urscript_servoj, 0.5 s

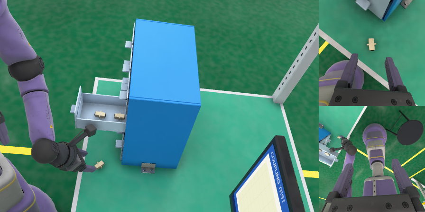R joints 109 6 -74 63 -82 113 -119, 378 4 520, 0 0 -100, 0 -100 0, 68. L joints 5 18 -31 76 -18 -82 111, 278 251 65, 13 59 -80, 98 -21 0, 48. Torso joints 540. Camera 677 -19 939, -37 52 -77, 69 71 14
servoj([1.8953, 0.1007, -1.2955, 1.0993, -1.4277, 1.9727, -2.0723]) # right
rq_move(0) # right
servoj([0.0941, 0.3114, -0.5358, 1.3295, -0.3171, -1.4349, 1.9428]) # left
rq_move(76) # left
set_torso([0.540])

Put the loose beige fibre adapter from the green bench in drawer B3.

servoj([0.1581, 0.3067, -0.5406, 1.0677, -0.3160, -1.2106, 1.9539]) # left
rq_move(98) # left
